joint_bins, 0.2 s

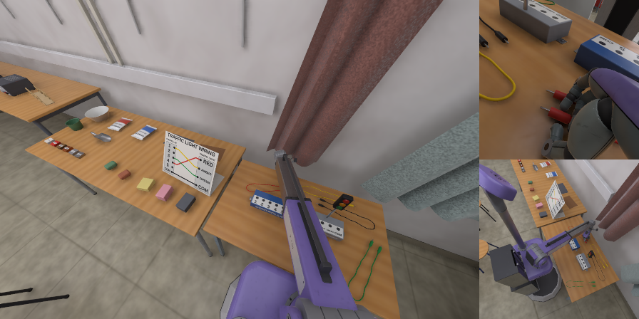R joints -18 70 319 -19 -109 -172, 686 114 -1, 11 -36 -92, -95 -31 1, 6, tips 17 30 104, 18 66 105, 6 36 87, -9 31 78, -18 33 71. Torso joints 709. Base. Head 23 49. Camera 29 202 926, 61 26 -75, 39 -92 0

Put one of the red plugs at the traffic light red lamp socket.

128 128 128 128 128 128 18 128 128 128 128 128 128 128 128 128 128 128 128 128 128 128 128 128 128 128 128 128
